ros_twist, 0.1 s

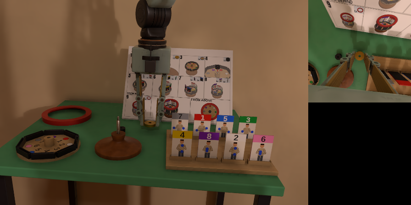R 782 479 52, 0 0 -100, 0 -100 0, 39. Camera -74 413 377, 95 6 -30, 7 -100 3

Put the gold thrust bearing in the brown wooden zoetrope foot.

twist: {linear: {x: -0.068, y: 0.049, z: 0.141}, angular: {x: 0.00, y: 0.00, z: 0.00}}
gripper: {position: 0.034}
